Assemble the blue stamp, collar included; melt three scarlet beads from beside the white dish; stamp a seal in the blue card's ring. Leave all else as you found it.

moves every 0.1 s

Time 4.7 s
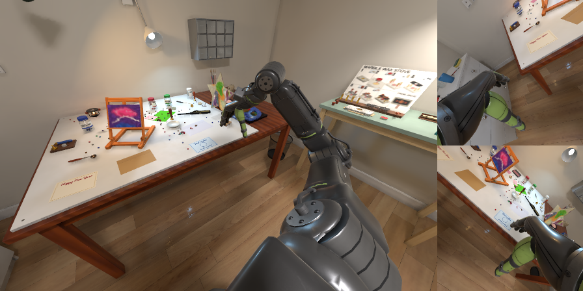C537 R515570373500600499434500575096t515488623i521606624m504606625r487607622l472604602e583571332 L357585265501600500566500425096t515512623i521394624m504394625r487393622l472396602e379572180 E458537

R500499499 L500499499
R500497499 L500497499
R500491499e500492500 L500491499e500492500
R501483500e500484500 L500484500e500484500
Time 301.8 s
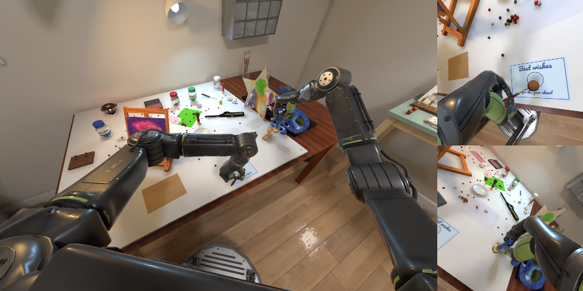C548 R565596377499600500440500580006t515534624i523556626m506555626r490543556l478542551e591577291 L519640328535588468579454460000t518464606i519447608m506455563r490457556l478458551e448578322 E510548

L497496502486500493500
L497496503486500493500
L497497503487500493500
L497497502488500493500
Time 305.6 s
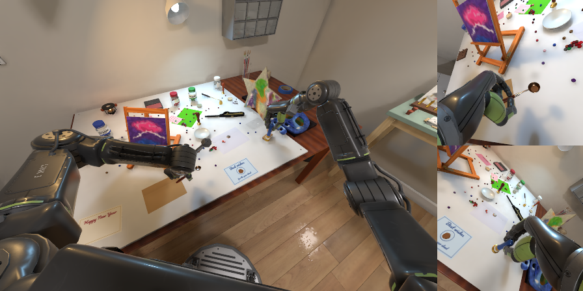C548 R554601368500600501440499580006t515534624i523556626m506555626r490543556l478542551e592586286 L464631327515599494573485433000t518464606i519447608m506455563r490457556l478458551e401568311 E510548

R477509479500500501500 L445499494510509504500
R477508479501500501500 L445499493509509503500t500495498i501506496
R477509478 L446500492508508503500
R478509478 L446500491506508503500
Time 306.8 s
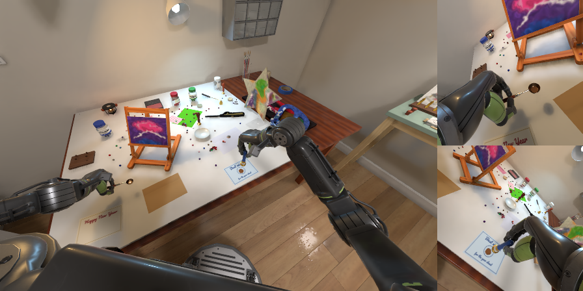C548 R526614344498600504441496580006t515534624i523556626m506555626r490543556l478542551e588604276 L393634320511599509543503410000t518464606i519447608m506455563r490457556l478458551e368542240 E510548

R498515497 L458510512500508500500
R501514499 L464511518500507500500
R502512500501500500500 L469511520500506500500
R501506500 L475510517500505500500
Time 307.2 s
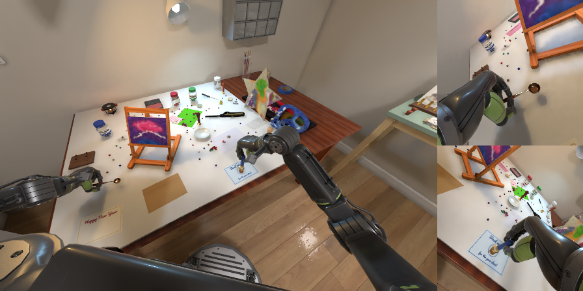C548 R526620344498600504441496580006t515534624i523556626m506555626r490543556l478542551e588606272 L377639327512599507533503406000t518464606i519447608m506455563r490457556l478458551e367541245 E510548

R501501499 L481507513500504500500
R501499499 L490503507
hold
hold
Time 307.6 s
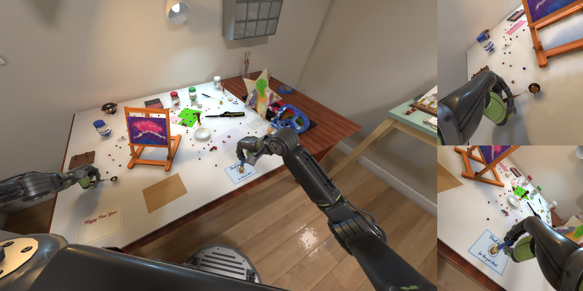C548 R526621344498600504441495580006t515534624i523556626m506555626r490543556l478542551e588607272 L371642331512599507529503404000t518464606i519447608m506455563r490457556l478458551e367542250 E510548

L501498499
hold
hold
L501499499
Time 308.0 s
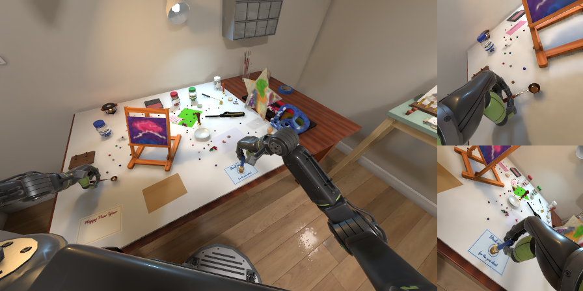C548 R526621344498600504441496580006t515534624i523556626m506555626r490543556l478542551e588607272 L371642331512599507530503405000t518464606i519447608m506455563r490457556l478458551e367542250 E510548

L502499499
hold
hold
hold
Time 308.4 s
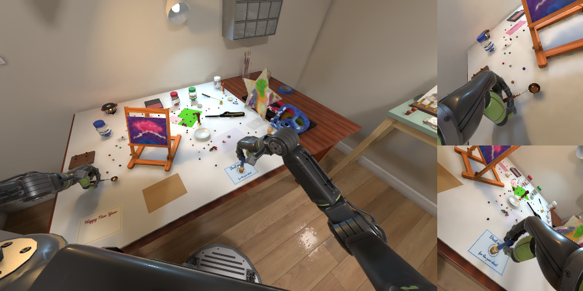C548 R526621344498600504441495580006t515534624i523556626m506555626r490543556l478542551e588607272 L372642331512599507530503405000t518464606i519447608m506455563r490457556l478458551e367542250 E510548

R501500499 Lt500496499
R502502500501500500500
R502504501502500500500
R502505501
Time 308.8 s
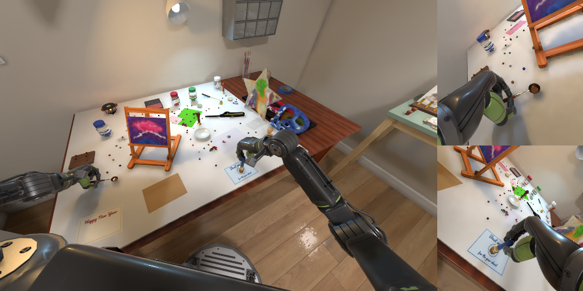C548 R526622344498600506441495580006t515534624i523556626m506555626r490543556l478542551e588607271 L372642331512599507530503405000t518464606i519447608m506455563r490457556l478458551e367542250 E510548

R502507500
R502508500
R501508499
R500508499
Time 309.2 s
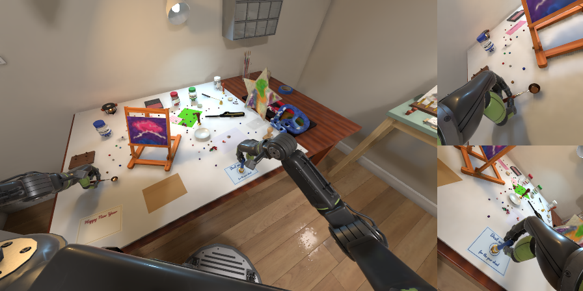C548 R526626344498600506441494580006t515534624i523556626m506555626r490543556l478542551e588608270 L372642331512599507530503405000t518464606i519447608m506455563r490457556l478458551e367542250 E510548

R501506499
R501501500
R501499499
hold
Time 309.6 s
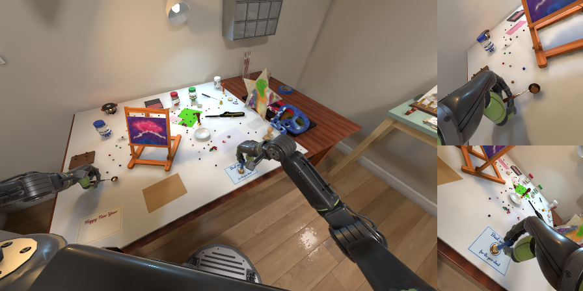C548 R526627344498600506441494580006t515534624i523556626m506555626r490543556l478542551e588609269 L372642331512599507530503405000t518464606i519447608m506455563r490457556l478458551e367542250 E510548

R501500499
R501501500
hold
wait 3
R500501499
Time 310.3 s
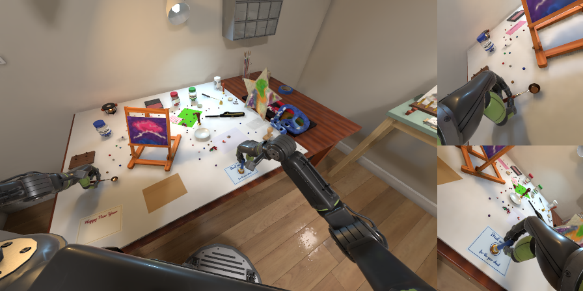C548 R527627345498600506441494580006t515534624i523556626m506555626r490543556l478542551e588609269 L372642331512599507530503405000t518464606i519447608m506455563r490457556l478458551e367542250 E510548

hold
hold
R501501499
Rt501510497i499492497
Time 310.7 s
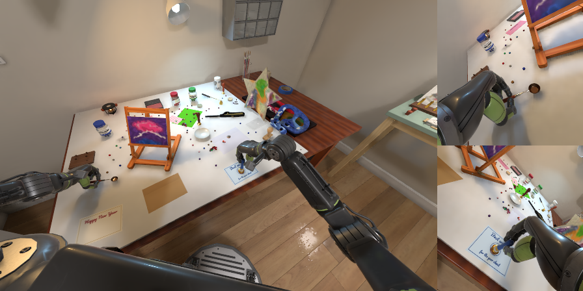C548 R526627344498600506441494580006t515534624i523556626m506555626r490543556l478542551e588609269 L372642331512599507530503405000t518464606i519447608m506455563r490457556l478458551e367542250 E510548

hold
hold
hold
L501500499
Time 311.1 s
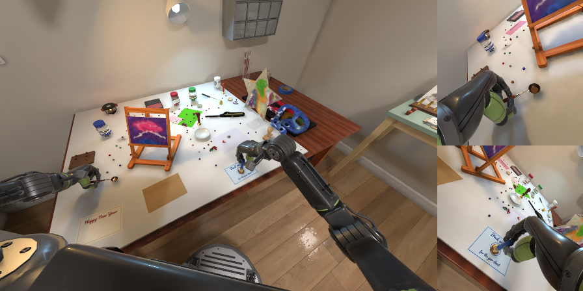C548 R526627344498600506441494580006t515534624i524556625m506555626r490543556l478542551e588609269 L372642331512599507530503405000t518464606i519447608m506455563r490457556l478458551e367542250 E510548

L501502499
L501503500
L501504500
L501505499
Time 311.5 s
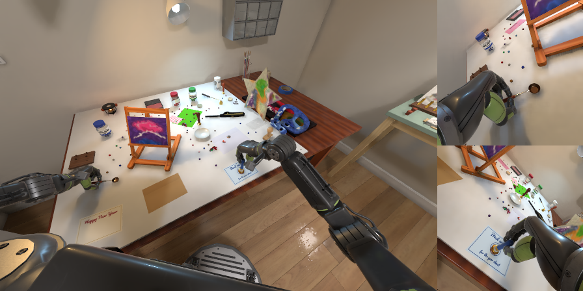C548 R526627344498600506441494580006t515534624i524556625m506555626r490543556l478542551e588609269 L372644330512599507530503405000t518464606i519447608m506455563r490457556l478458551e367544251 E510548

L500504500
L500504500
L500503500
L501503499
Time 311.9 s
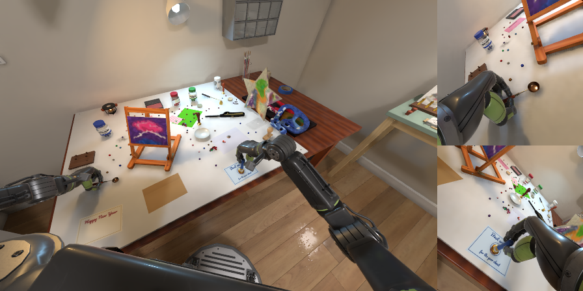C548 R526627344498600506441494580006t515534624i524556625m506555626r490543556l478542551e588609269 L371646331512599507530503405000t517464606i519447608m506455563r490457556l478458551e367545251 E510548

L501503499
L501503499
L501499500
hold
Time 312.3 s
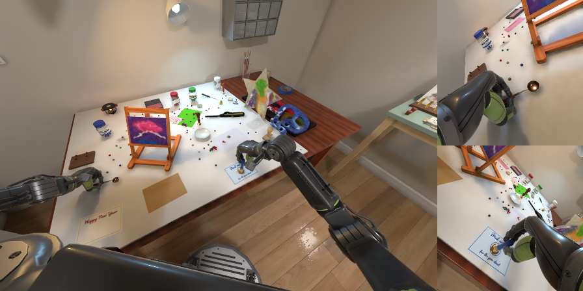C548 R526627345498600506441494580006t515534624i524556625m506555626r490543556l478542551e588609269 L372647331512599507530503405000t517464606i519447608m506455563r490457556l478458551e367546252 E510548

hold
hold
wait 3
Lt500498500i501503498
Lt500501500i500499500
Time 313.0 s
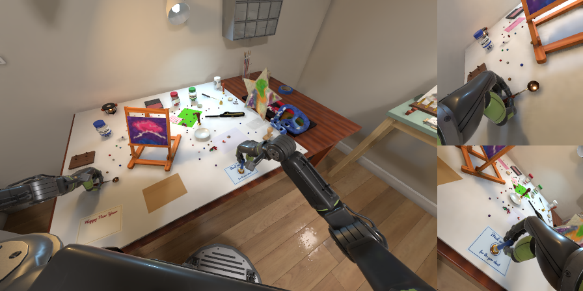C548 R526627344498600506441494580006t515534624i524556625m506555626r490543556l478542551e588609269 L372647331512599507530503405000t517464606i519447608m506455563r490457556l478458551e367546251 E510548

Lt500503500i500498500
Lt500505501i499496500
Rt502511497 Lt500510501i498487499m500501503r500501502l500501502
Lt500508501m500502507r500501503l500501503
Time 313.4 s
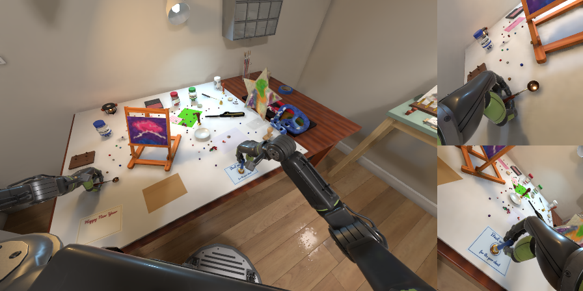C548 R526627344498600506441494580006t515534624i524556625m506555626r490543556l478542551e588609269 L372647331512599507530503405007t517470607i518442608m506455563r490457556l478458551e367546251 E510548

Lt500502500i499492500m500501508r500502506l501502506
Lm500501507r500501504l501501503
L501498499m500500505
Lr500500502l500500502
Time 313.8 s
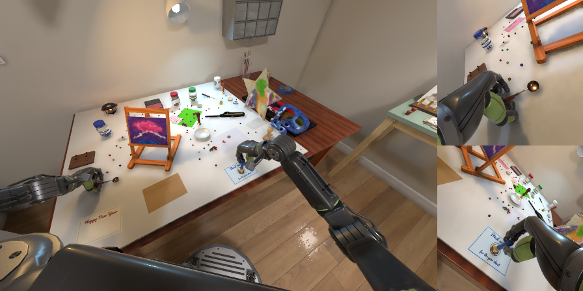C548 R526627344498600506441494580006t515534624i524556625m506555626r490543556l478542551e588609269 L372647330512599507530503405012t517472607i517434608m506457572r490459562l478460555e367546251 E510548

L500494499
L501488500m500500501r500500502
L501484499r500500502l500500502
L501482498
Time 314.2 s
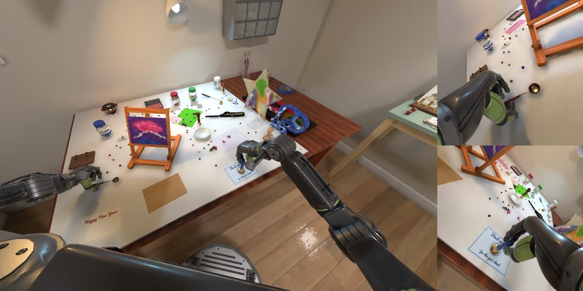C548 R526627344498600506441494580006t515534624i524556625m506555626r490543556l478542551e588609269 L372643330512599507530503405012t517472607i517434608m506457574r490459564l478460558e367543250 E510548

L505476496
L510468493r500501501l501500501
L513463490
L514461488
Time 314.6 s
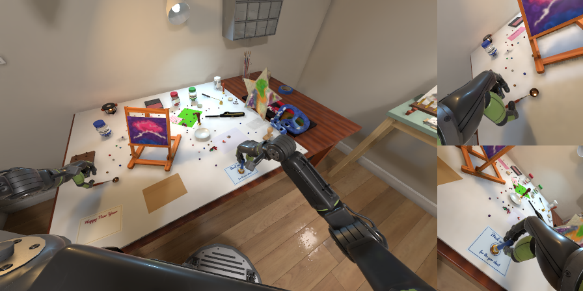C548 R526627344498600506441494580006t515534624i524556625m506555626r490543556l478542551e588609269 L375630328512599507530503405012t517472607i517434608m506457574r490459565l479461559e369533245 E510548

L514462489
L513465490
L511471491
L509477493
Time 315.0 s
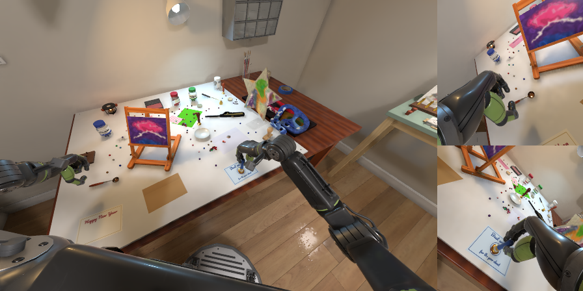C548 R526627345498600506441494580006t515534624i524556625m506555626r490543556l478542551e588609269 L380616324512599507530504405012t517472607i517434608m506457574r490460566l479460559e374520239 E510548

L506485496
hold
hold
hold
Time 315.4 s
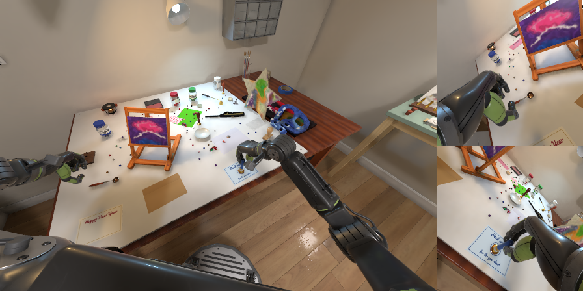C548 R526627345498600506441494580006t515534624i524556625m506555626r490543556l478542551e588609269 L381612323512599507529503404012t517472607i517434608m506457574r490460566l479460559e375516239 E510548

hold
hold
hold
hold
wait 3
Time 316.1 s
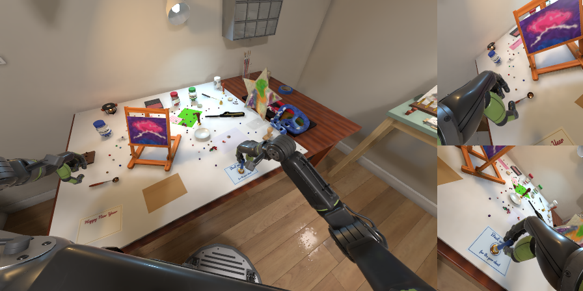C548 R526627344498600506441494580006t515534624i524556625m506555626r490543556l478542551e588609269 L381612323512599507529503404012t517472607i517434608m506457574r490460566l479460559e375516239 E510548

Rt503511497
hold
hold
hold
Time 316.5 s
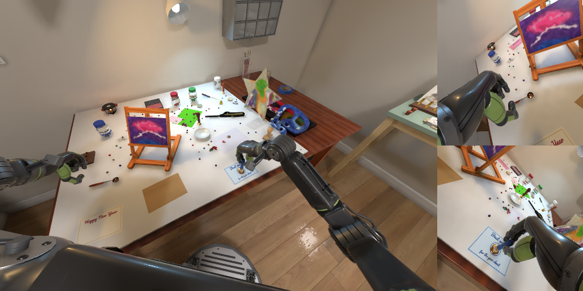C548 R526627344498600506441494580006t515534624i524556625m506555626r490543556l478542551e588609269 L381612323512599507529503404012t517472607i517434608m506457574r490460566l479460559e375516239 E510548

hold
hold
hold
hold
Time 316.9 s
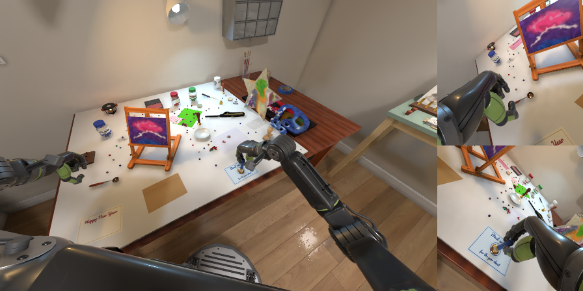C548 R526627344498600506441494580006t515534624i524556625m506555626r490543556l478542551e588609269 L381612323512599507529503404012t517472607i517434608m506457574r490460566l479460559e375516239 E510548

hold
hold
hold
hold
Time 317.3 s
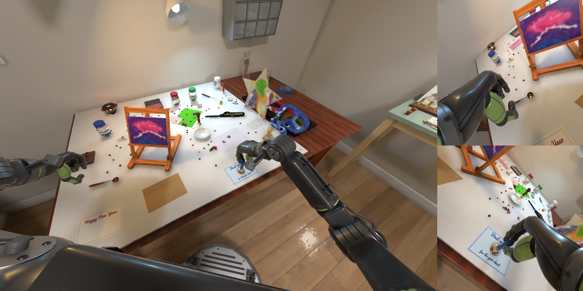C548 R526627345498600506441494580006t515534624i524556625m506555626r490543556l478542551e588609269 L381612323512599507529503404012t517472607i517434608m506457574r490460566l479460559e375516239 E510548

hold
hold
hold
hold
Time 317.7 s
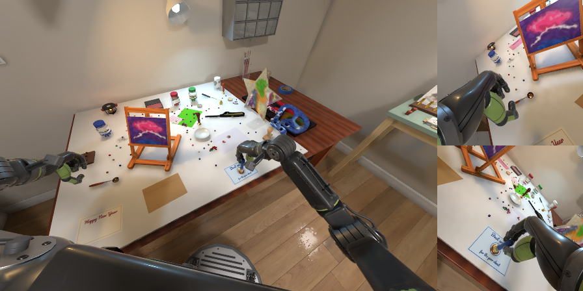C548 R526627345498600506441494580006t515534624i524556625m506555626r490543556l478542551e588609269 L381612323512599507529503404012t517472607i517434608m506457574r490460566l479460559e375516239 E510548

hold
hold
hold
Rt502511497
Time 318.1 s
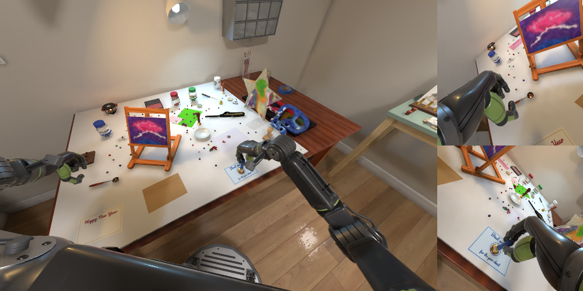C548 R526627345498600506441494580006t515534624i524556625m506555626r490543556l478542551e588609269 L381612323512599507529503404012t517472607i517434608m506457574r490460566l479460559e375516239 E510548

hold
hold
hold
Ri497492497
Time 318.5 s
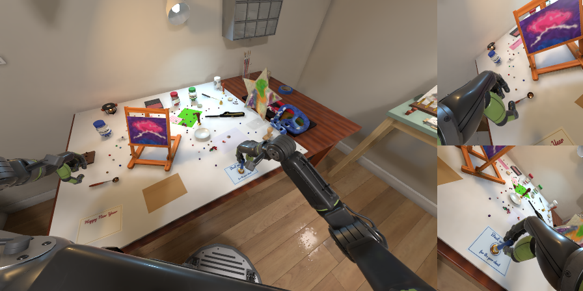C548 R526627344498600506441494580006t515534624i524556625m506555626r490543556l478542551e588609269 L381612323512599507529503404012t517472607i517434608m506457574r490460566l479460559e375516239 E510548

hold
hold
hold
hold
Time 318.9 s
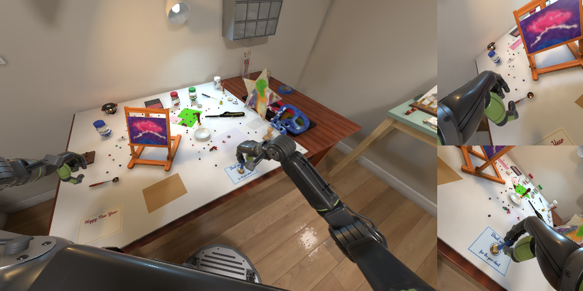C548 R526627344498600506441494580006t515534624i523556625m506555626r490543556l478542551e588609269 L381612323512599507529503404012t517472607i517434608m506457574r490460566l479460559e375516239 E510548

hold
hold
hold
hold
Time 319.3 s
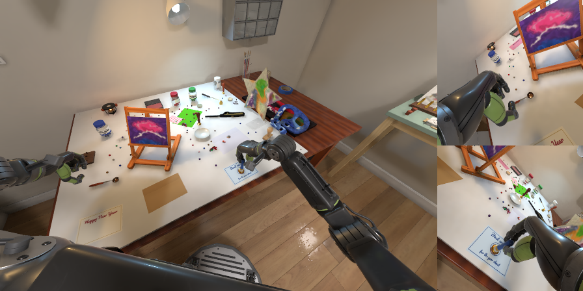C548 R526627344498600506441494580006t515534624i523556625m506555626r490543556l478542551e588609269 L381612323512599507529503404012t517472607i517434608m506457574r490460566l479460559e375516239 E510548

hold
hold
hold
hold
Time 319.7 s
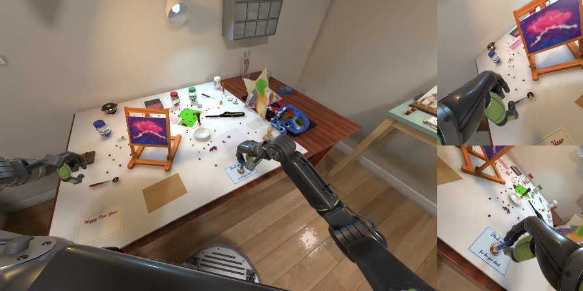C548 R526627344498600506441494580006t515534624i523556625m506555626r490543556l478542551e588609269 L381612323512599507529503404012t517472607i517434608m506457574r490460566l479460559e375516239 E510548

hold
hold
hold
hold
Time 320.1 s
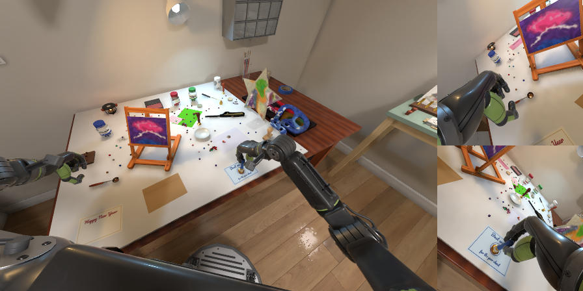C548 R526627344498600506441494580006t515534624i523556625m506555626r490543556l478542551e588609269 L381612323512599507529503404012t517472607i517434608m506457574r490460566l479460559e375516239 E510548

Rt501511497
hold
hold
hold
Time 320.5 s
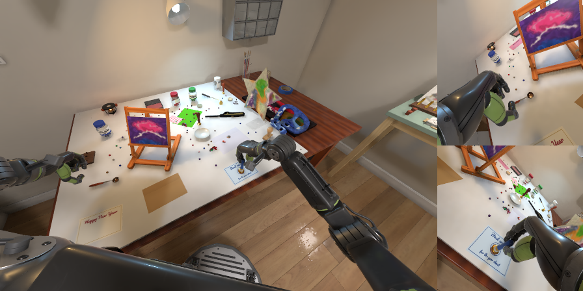C548 R526627344498600506441494580006t515534624i523556625m506555626r490543556l478542551e588609269 L381612323512599507529503404012t517472607i517434608m506457574r490460566l479460559e375516239 E510548

hold
hold
hold
hold
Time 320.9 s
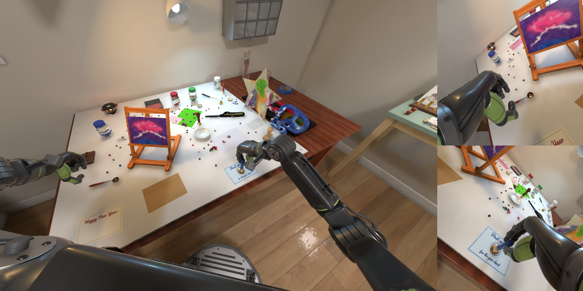C548 R526627344498600506441494580006t515534624i523556625m506555626r490543556l478542551e588609269 L381612323512599507529503404012t517472607i517434608m506457574r490460566l479460559e375516239 E510548

hold
hold
hold
hold
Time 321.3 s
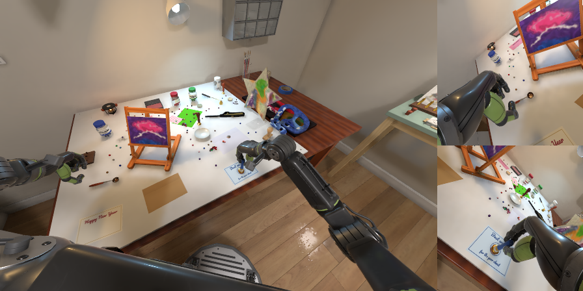C548 R526627344498600506441494580006t515534624i523556625m506555626r490543556l478542551e588609269 L381612323512599507529503404012t517472607i517434608m506457574r490460566l479460559e375516239 E510548

hold
hold
hold
hold
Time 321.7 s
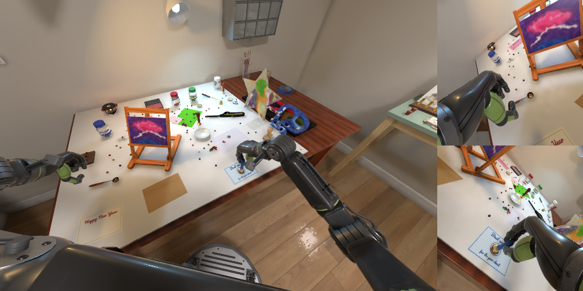C548 R526627344498600506441494580006t515534624i523556625m506555626r490543556l478542551e588609269 L381612323512599507529503404012t517472607i517434608m506457574r490460566l479460559e375516239 E510548

hold
hold
hold
hold
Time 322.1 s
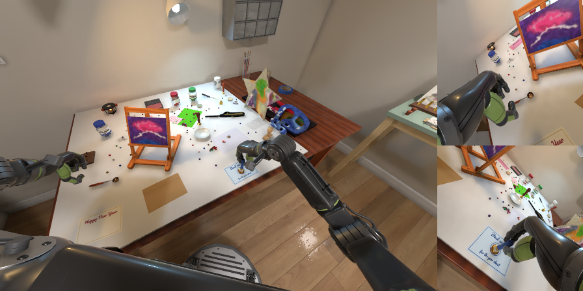C548 R526627344498600506441494580006t515534624i523556625m506555626r490543556l478542551e588609269 L381612323512599507529503404012t517472607i517434608m506457574r490460566l479460559e375516239 E510548

hold
hold
hold
hold
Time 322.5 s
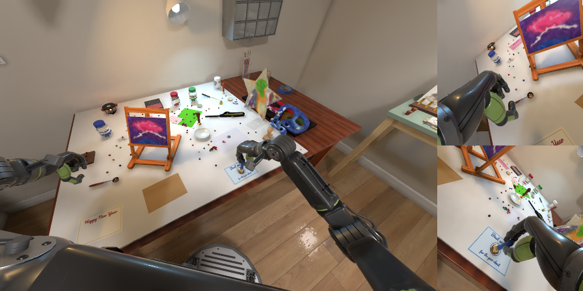C548 R526627344498600506441494580006t515534624i523556625m506555626r490543556l478542551e588609269 L381612323512599507529503404012t517472607i517434608m506457574r490460566l479460559e375516239 E510548

hold
hold
hold
hold
